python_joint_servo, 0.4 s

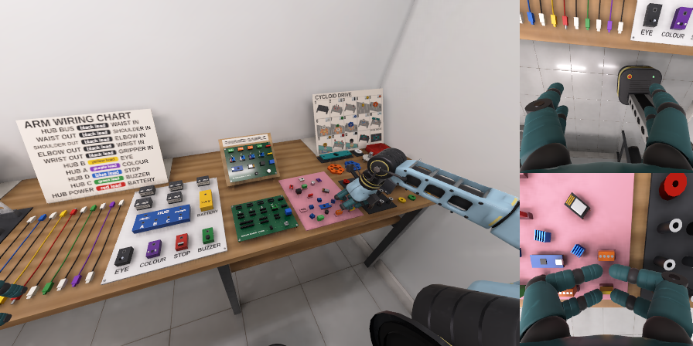R joints 120 100 -125 111 -100 76 -73, 404 -473 817, 21 -1 -98, -7 -100 0, 6, tips 19 -11 107, 19 11 107, -19 13 108, -19 -13 107. L joints 101 90 -74 125 -74 112 -52, 333 359 991, 0 0 -100, 0 -100 0, 112, tips 19 66 131, 19 -66 131, -19 -66 131, -19 66 131. Torso joints 590. Base. Camera 132 -30 1301, 72 -27 -63, -35 -94 0
right.servo_j([2.096, 1.753, -2.175, 1.945, -1.748, 1.323, -1.270])
right.gripper.move(0.006)
right.move_thumb(0.019, -0.011, 0.107)
right.move_index(0.019, 0.011, 0.107)
right.move_middle(-0.019, 0.013, 0.108)
right.move_ring(-0.019, -0.013, 0.107)
left.servo_j([1.771, 1.569, -1.299, 2.181, -1.286, 1.953, -0.904])
left.gripper.move(0.112)
left.move_thumb(0.019, 0.066, 0.131)
left.move_index(0.019, -0.066, 0.131)
left.move_middle(-0.019, -0.066, 0.131)
left.move_ring(-0.019, 0.066, 0.131)
torso.move(0.590)
base.move(0.000, 0.000, 0.000)

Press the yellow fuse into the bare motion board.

right.servo_j([2.102, 1.757, -2.157, 1.950, -1.742, 1.346, -1.271])
right.gripper.move(0.000)
right.move_thumb(0.019, -0.009, 0.107)
right.move_index(0.019, 0.007, 0.105)
right.move_middle(-0.019, 0.007, 0.105)
right.move_ring(-0.019, -0.007, 0.105)
